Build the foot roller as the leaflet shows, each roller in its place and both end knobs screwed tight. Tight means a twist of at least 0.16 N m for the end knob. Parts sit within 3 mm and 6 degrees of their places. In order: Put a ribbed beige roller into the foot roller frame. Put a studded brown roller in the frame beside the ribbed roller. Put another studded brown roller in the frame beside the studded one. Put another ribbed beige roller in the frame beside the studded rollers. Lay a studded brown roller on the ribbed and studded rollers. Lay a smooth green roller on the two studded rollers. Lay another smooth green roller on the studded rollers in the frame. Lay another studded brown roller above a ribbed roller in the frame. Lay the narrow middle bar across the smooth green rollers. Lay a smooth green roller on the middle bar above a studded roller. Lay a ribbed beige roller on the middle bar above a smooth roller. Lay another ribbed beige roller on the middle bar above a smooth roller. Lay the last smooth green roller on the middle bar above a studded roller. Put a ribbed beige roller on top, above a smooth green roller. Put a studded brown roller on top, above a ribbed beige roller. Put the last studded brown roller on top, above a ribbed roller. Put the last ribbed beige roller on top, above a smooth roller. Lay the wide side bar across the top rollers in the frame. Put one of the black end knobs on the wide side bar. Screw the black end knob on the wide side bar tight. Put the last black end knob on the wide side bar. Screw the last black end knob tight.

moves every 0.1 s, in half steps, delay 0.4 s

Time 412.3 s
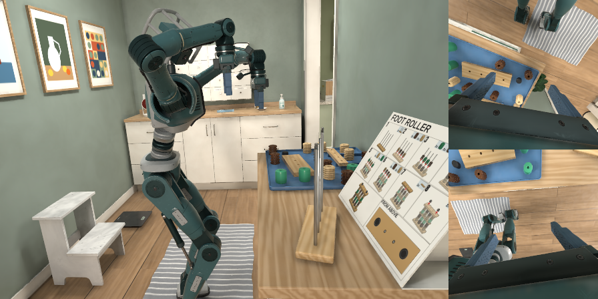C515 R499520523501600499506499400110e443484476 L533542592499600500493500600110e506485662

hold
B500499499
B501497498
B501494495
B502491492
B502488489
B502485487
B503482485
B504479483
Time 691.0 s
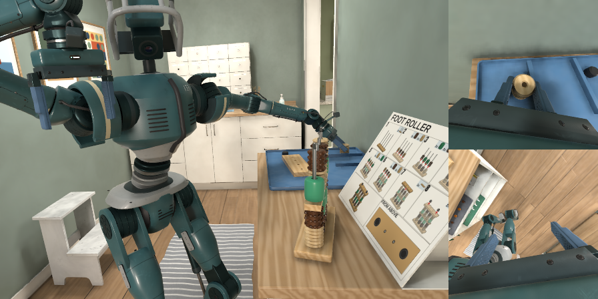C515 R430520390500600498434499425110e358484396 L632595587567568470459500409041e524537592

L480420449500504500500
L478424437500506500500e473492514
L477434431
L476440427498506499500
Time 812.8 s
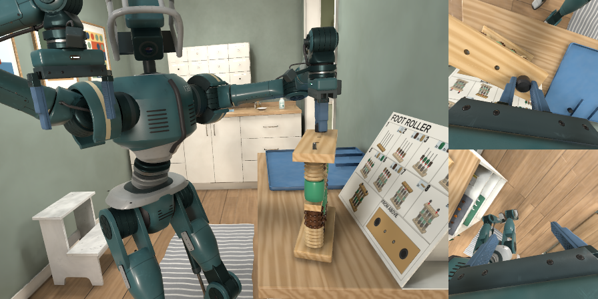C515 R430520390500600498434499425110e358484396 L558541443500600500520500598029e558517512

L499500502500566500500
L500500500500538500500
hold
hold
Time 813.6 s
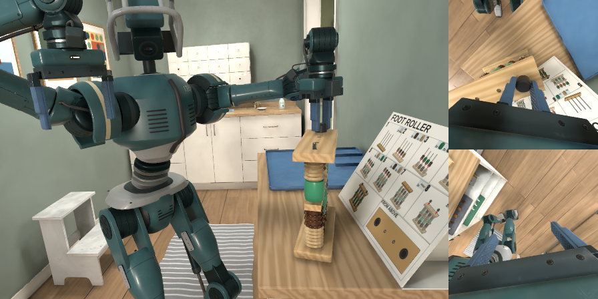C515 R430520390500600498434499425110e358484396 L558541443500600501584500555029e558517512

hold
hold
hold
hold
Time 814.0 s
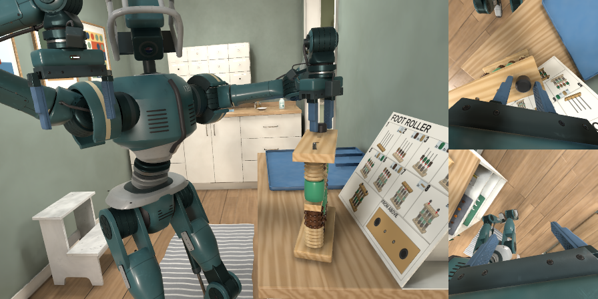C515 R430520390500600498434499425110e358484396 L558541443500600501584500555045e558517512

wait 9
L500500500500490500500
L500500500500466500500
L500500500500446500500
L500500500500436500500
L500500500500436500500
L500500500500438500500
L500500500500436500500
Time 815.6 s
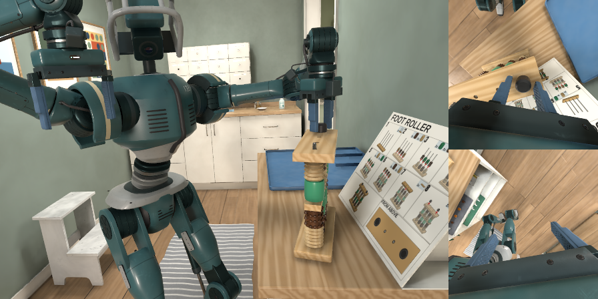C515 R430520390500600498434499425110e358484396 L558541443500600501574500567045e558517512

L500500500500436500500
L499500502500436500500
L499500502500436500500
L500500500498436499500
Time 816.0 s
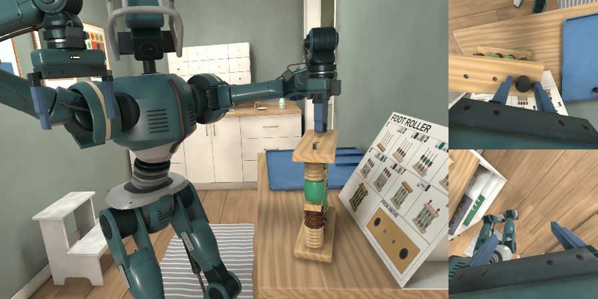C515 R430520390500600498434499425110e358484396 L558541443500600501537500593045e558517512

L501500498500436497500
L500500500500436500500
L500500500500436500500
L500500500500436500500
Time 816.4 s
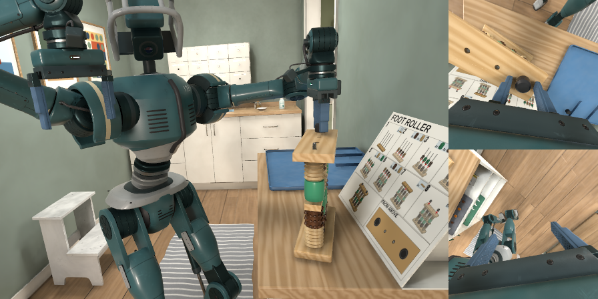C515 R430520390500600498434499425110e358484396 L558541442499600500491500600045e558517512

L500500500500436500500
L500500500500436500500
L502500501500436500500
L502500501500436500500
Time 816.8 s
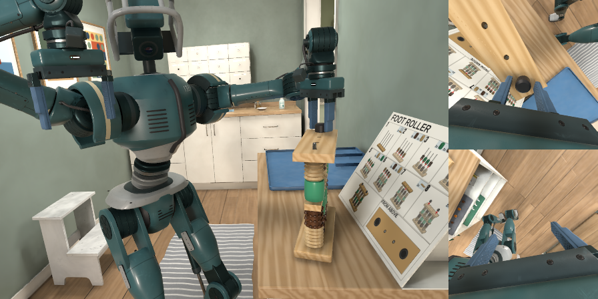C515 R430520390500600498434499425110e358484396 L559541442500600500447500585045e558517512

L500500500500436500500
L500500500500436500500
L498500499500436500500
L500500500498436499500
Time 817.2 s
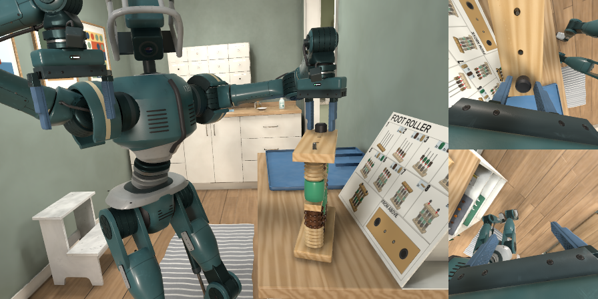C515 R430520390500600498434499425110e358484396 L559541442500600500414500552045e558517512

L500500500500436497500
L500500500501436498500
L498500499500436500500
L498500499500436500500
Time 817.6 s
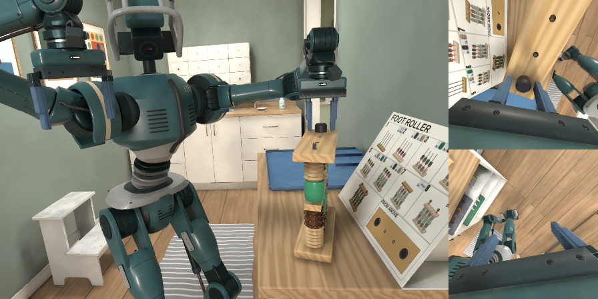C515 R430520390500600498434499425110e358484396 L559542442500600500401500514045e558517512

L499500502500446500500
L500500500500470500500
L500500500500490500500
L500500500
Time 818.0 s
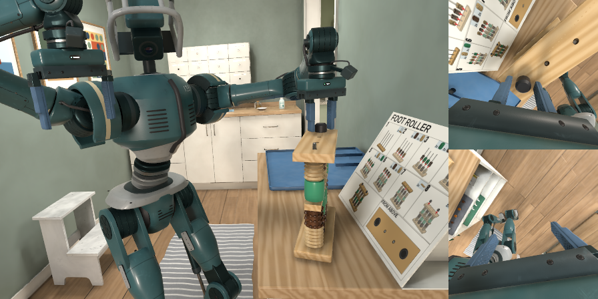C515 R430520390500600498434499425110e358484396 L560541442501600500405501468045e558516511

hold
L502500501
hold
hold
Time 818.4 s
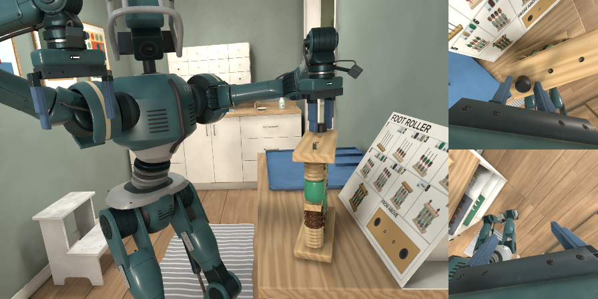C515 R430520390500600498434499425110e358484396 L560541443501600500416501445045e558516511

hold
L500500500500500500496
hold
L500500500500500500496
hold
L500500500500500500496
hold
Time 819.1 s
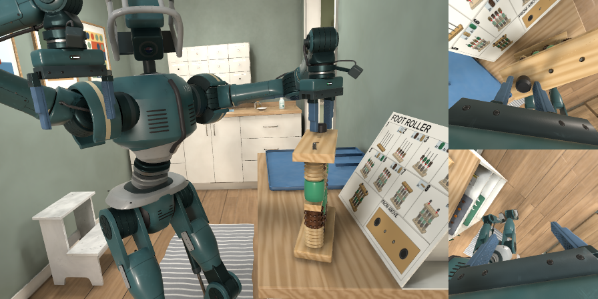C515 R430520390500600498434499425110e358484396 L560542443501600501416501445041e558516512

L500500500500500500496
hold
L500500500500500500496
hold
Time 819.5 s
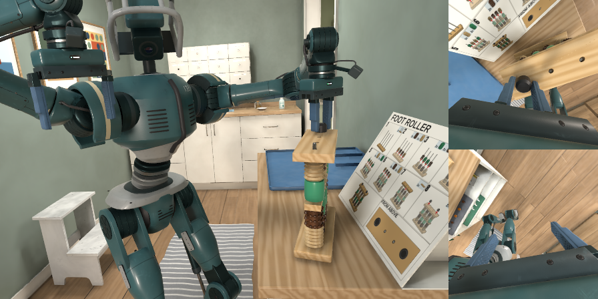C515 R430520390500600498434499425110e358484396 L560542443501600501416501445033e558516512

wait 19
L500500500500512500500
L500500500500542500500
L500500500500570500500
L500500500500580500500
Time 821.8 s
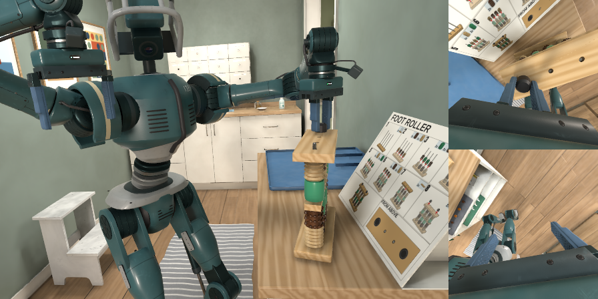C515 R430520390500600498434499425110e358484396 L560542443500600501416501445029e558516512

L500500500500582500500
L500500500500584500500
L500500500502584501500
L500500500502584501500
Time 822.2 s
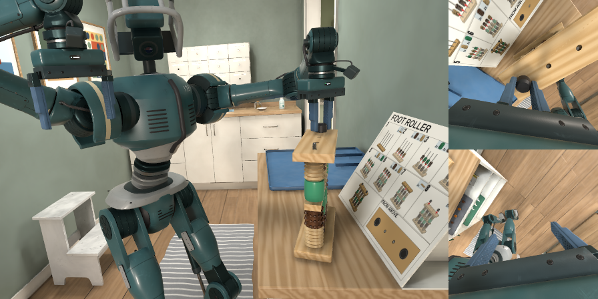C515 R430520390500600498434499425110e358484396 L559542443501600500403501477029e558516512

L500500500500584500500
L500500500500476500500
hold
hold
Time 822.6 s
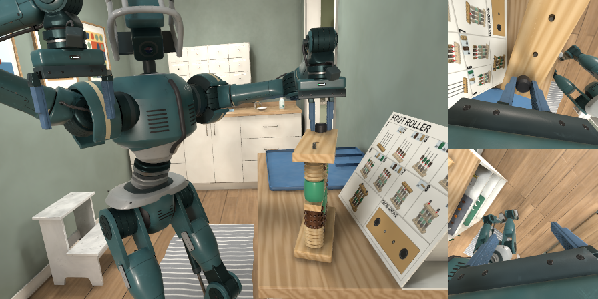C515 R430520390500600498434499425110e358484396 L559542442501600500404501528030e558517512

L500500500
hold
L500500500500500500516
hold
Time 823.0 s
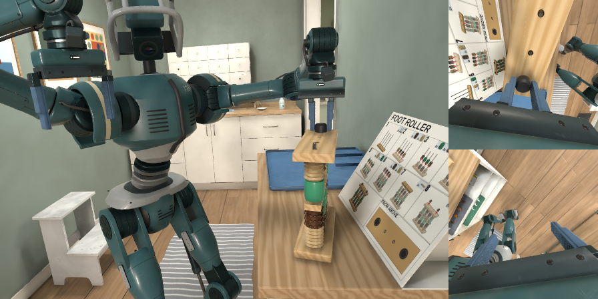C515 R430520390500600498434499425110e358484396 L559542442500600501406500533030e558517511

hold
hold
hold
hold
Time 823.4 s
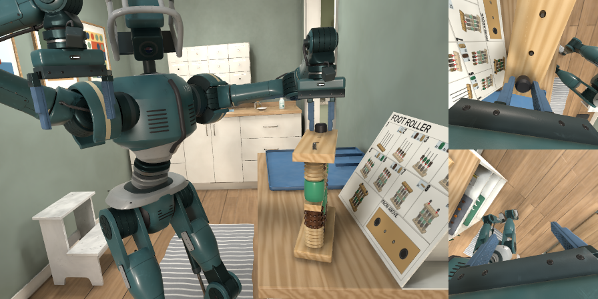C515 R430520390500600498434499425110e358484396 L559542442500600501406500533039e558517511

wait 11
L500500500500490500500
L500500500500466500500
L500500500500446500500
L500500500500438500500
L500500500500436500500
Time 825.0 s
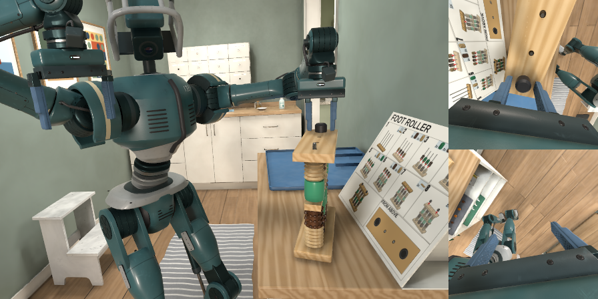C515 R430520390500600498434499425110e358484396 L559542442500600501405500531045e558517511

L500500500500436500500
L500500500500436500500
L500500500500436500500
L500500500500436500500
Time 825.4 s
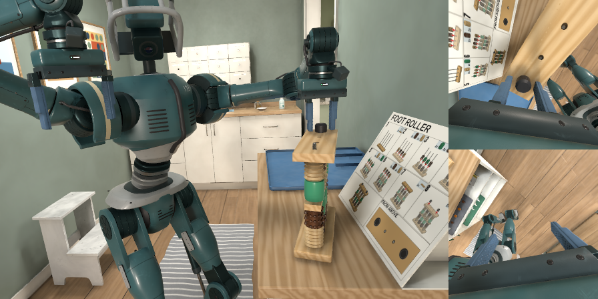C515 R430520390500600498434499425110e358484396 L559542442500600501401500489045e558517511

L500500500501444498500
L500500500501468498500
hold
hold
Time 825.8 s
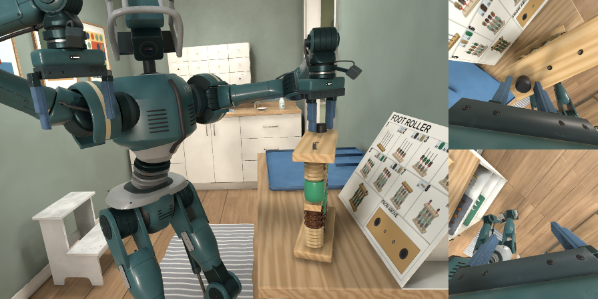C515 R430520390500600498434499425110e358484396 L560542443500600501416500446045e558516511

hold
hold
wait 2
L498500499500500500496
hold
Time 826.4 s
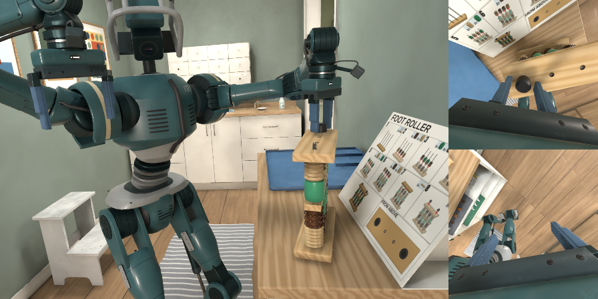C515 R430520390500600498434499425110e358484396 L560542443500600501424501435045e558516511

L500500500
L500500500500500500496
hold
L500500500500500500496
hold
L500500500500500500496
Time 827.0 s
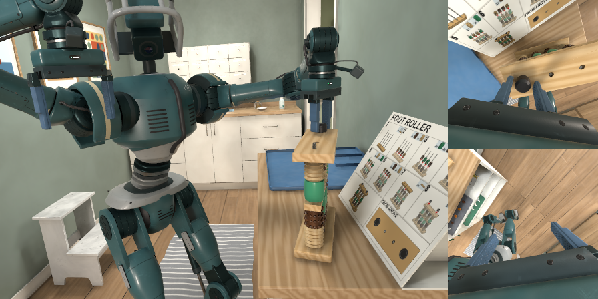C515 R430520390500600498434499425110e358484396 L560542443500600501424501435038e558516511

hold
L500500500500500500496
hold
hold
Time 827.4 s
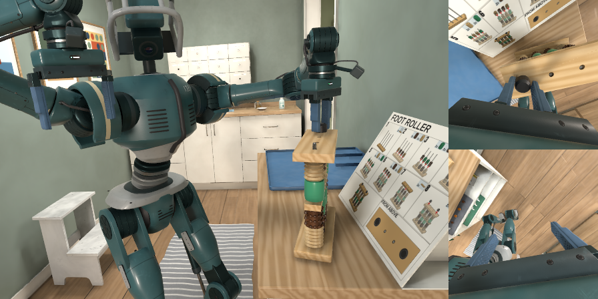C515 R430520390500600498434499425110e358484396 L560542443500600501424501435030e558516511

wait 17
L500500500499504502500
L500500500499512502500
L500500500500520500500
L500500500500522500500
L500500500500516500500
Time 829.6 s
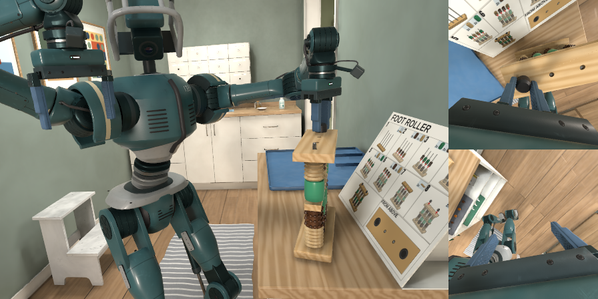C515 R430520390500600498434499425110e358484396 L560542443500600501424501435029e558516511

L500500500500510500500
L500500500500508500496
L499500502500508500500
L499500502500510500500
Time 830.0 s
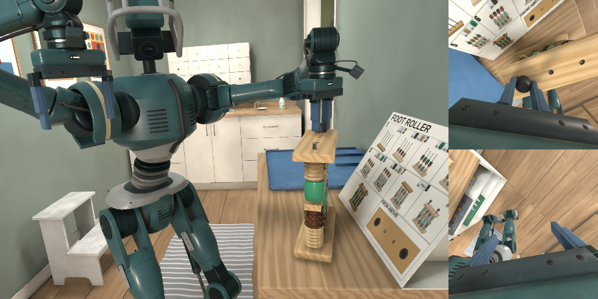C515 R430520390500600498434499425110e358484396 L560542443500600501417500445029e558516511

L500500500500500500500
hold
hold
hold
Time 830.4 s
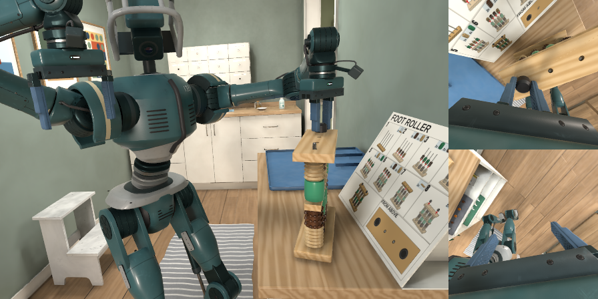C515 R430520390500600498434499425110e358484396 L560542443500600501415500448029e558516511

hold
L500500500500498500517
hold
hold
hold
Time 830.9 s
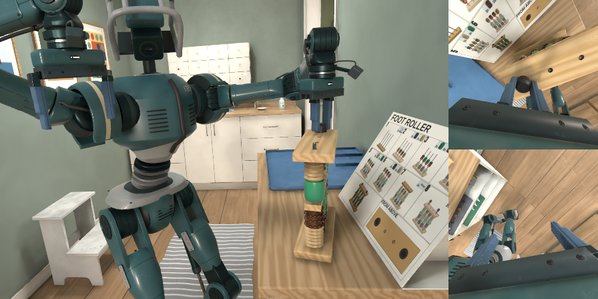C515 R430520390500600498434499425110e358484396 L560542443500600501414500449029e558516511

hold
hold
hold
hold
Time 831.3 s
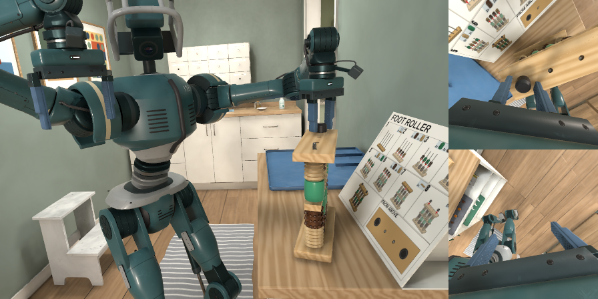C515 R430520390500600498434499425110e358484396 L560542443500600501415500448046e558516511

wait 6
L500492500
L502482501e499480502
L500470503e498466506
L502466507e497460510
L507466519500504500500e497462521
L515474531500508500500e499468536
L525484548498510499500e501472554
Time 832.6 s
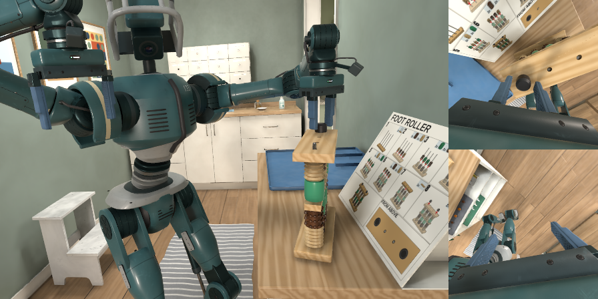C515 R430520390500600498434499425110e358484396 L560538443500600501415500448046e558513512

L533496560498510499500e500474568
L541506575499512502500e498476582
L548516586499514502500e494482590
L551520588500516500500e494498584
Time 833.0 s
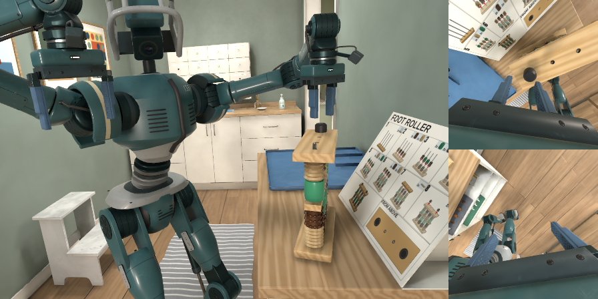C515 R430520390500600498434499425110e358484396 L563533449500600500412501452046e557506519

L552524584500516500500e496516573
L555528581500514500500
L558534581500514500500
L556538579502514501500
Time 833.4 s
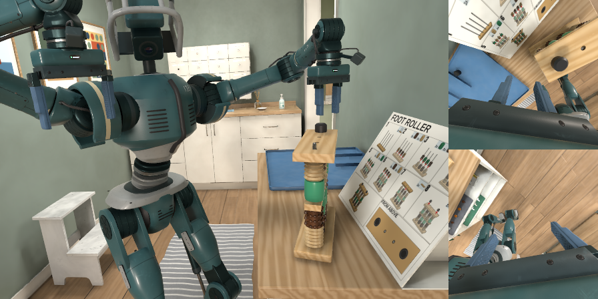C515 R430520390500600498434499425110e358485396 L572535466500600499408500461046e557503536

L554540575500514500500
L554540575501514498500
L556540579501514498500
L556542576500514500500
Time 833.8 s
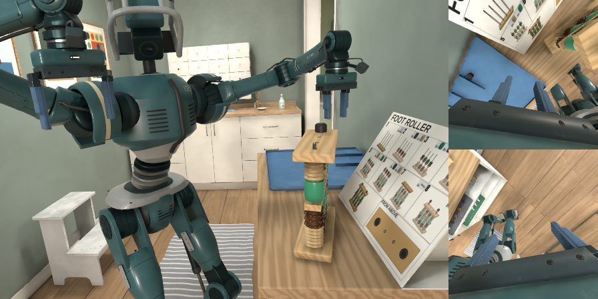C515 R430520390500600498434499425110e358484396 L584542482499600499404499471046e556508549

L558546573500514500500
L557548569500514500500
L557550569501514498500
L557552569501514498500e493510515
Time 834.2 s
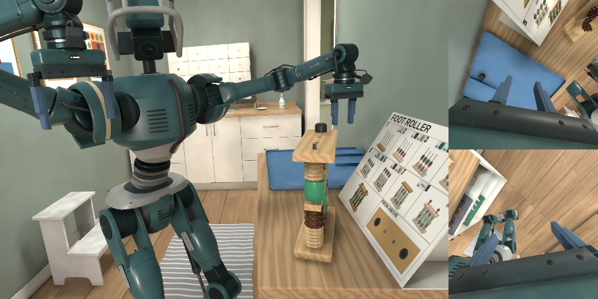C515 R430520390500600498434499425110e358484396 L596551498500600499402499481046e553514559

L559556569500514500500e496508507
L556560566498514499500e499516504
L552566565498514499500
L549568560501512498500
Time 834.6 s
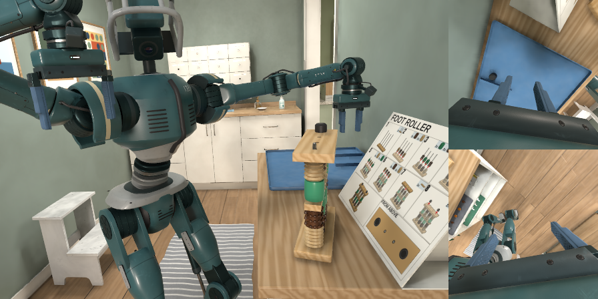C515 R430520390500600498434499425110e358484396 L606560511500600500401500490046e552517562

L551566554501512498500
L546562545501510498500
L538556535498508499500
L530546523498506499500
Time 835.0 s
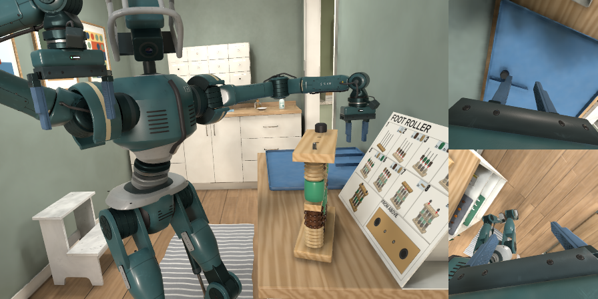C515 R430520390500600498434499425110e358485397 L619575527499600499400499501046e552521562

L524536512
L515520505501502498500
hold
hold
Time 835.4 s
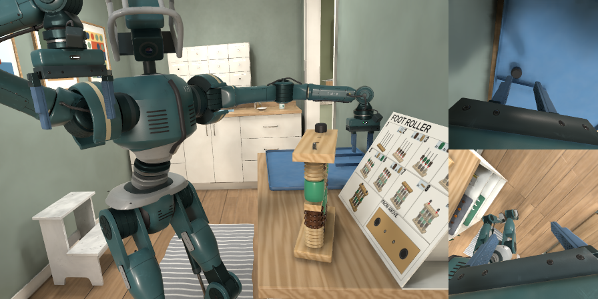C515 R430520390500600498434499425110e358485396 L627587534499600499400499507046e555525555

hold
L500502500
L501508498
L501512498
L503514497
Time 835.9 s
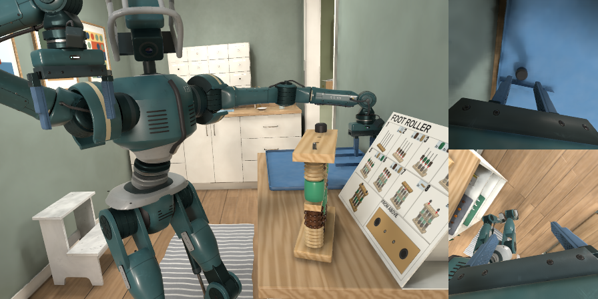C515 R430520390500600498434499425110e358485397 L629589535500600499400500508046e556526553

L501514498
L501512498
L501510498
L501512498
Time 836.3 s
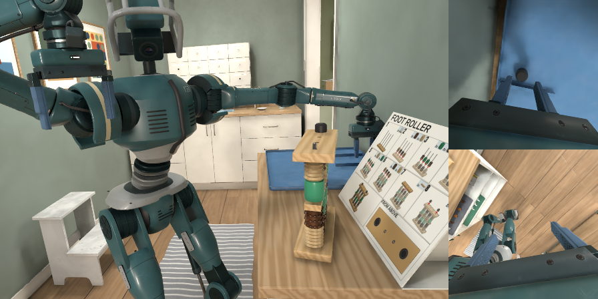C515 R430520390500600498434499425110e358485397 L630591535500600499400500508046e556527552

L501512498
L501512498
L501512498
L501512498
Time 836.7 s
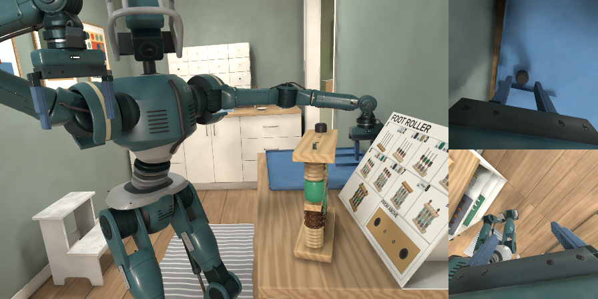C515 R430520390500600498434499425110e358485397 L630594534500600499400500508046e557528551

L503510500
L503510500
L501512498
L501512498
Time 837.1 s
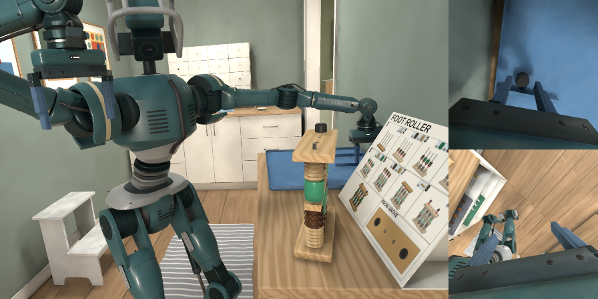C515 R430520390500600498434499425110e358485397 L630596534500600499400500508046e557529550

L500510500
L500510500
L499512502
L500510500
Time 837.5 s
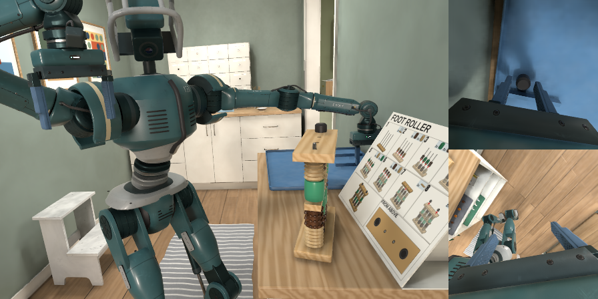C515 R430520390500600498434499425110e358485397 L630599534500600499400500508046e557531548

L500506500
hold
hold
hold
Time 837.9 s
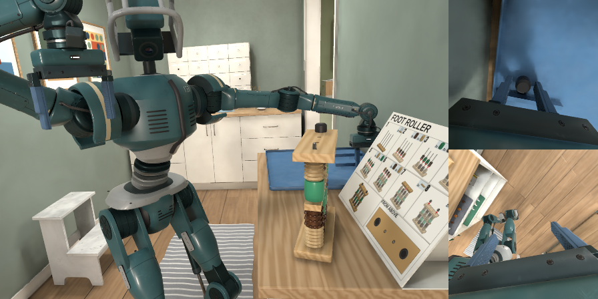C515 R430520390500600498434499425110e358485397 L630601534500600499400500508046e557531548

L502498504500500500495
L500498506500500500491
L499498504
hold
hold
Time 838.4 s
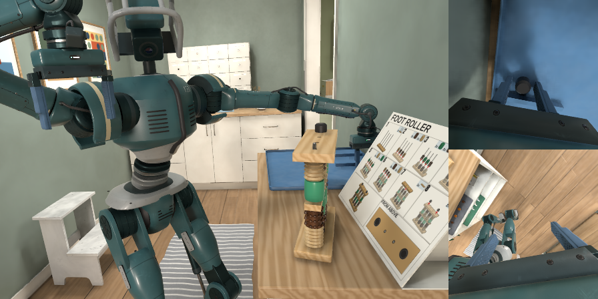C515 R430520390500600498434499425110e358485397 L630601534500600499400500508041e557532547

L501500498500500500464
hold
L500500500
hold
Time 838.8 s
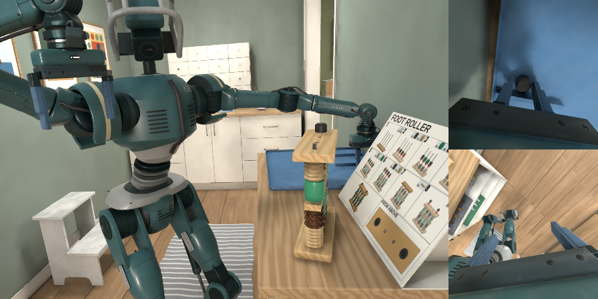C515 R430520390500600498434499425110e358485397 L630601535500600499400500508037e557532548

hold
hold
L498490499
L497476497
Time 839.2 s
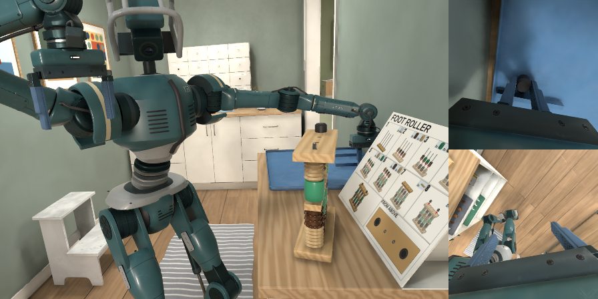C515 R430520390500600498434499425110e358485397 L630601535500600499400500508028e557532548

L493464496500498500500
L487456494500494500500
L480446486499490502500
L475438474499484502500
L467430464500478500500
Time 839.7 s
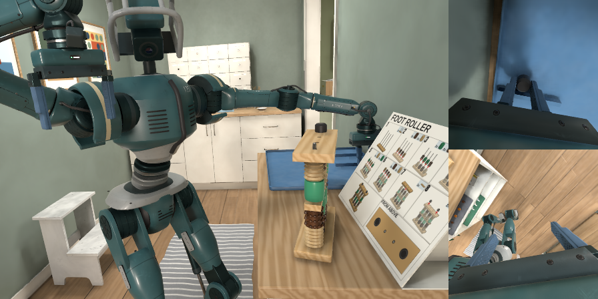C515 R430520390500600498434499425110e358485397 L630598535500600499400500508028e557530549

L460424461500474500500
L457424458500470500500
L456430452500468503500
L454434445500466503500
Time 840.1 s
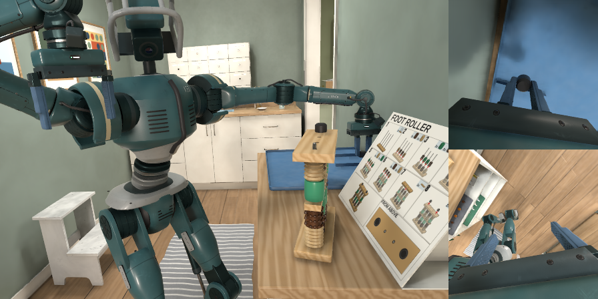C515 R430520390500600498434499425110e358485397 L625584530500600499400500496028e554524558

L451436443499466502500
L451438440500466500500e498478499
L453442441500466500500e503476490
L453448439500466503500
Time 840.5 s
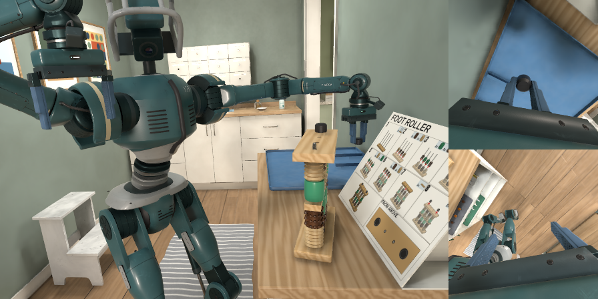C515 R430520390500600498434499425110e358485396 L615569520500600499404500474028e552520562

L451452437499464502500
L454452434500464500500
L454456434500464500500
L452456430499464502500
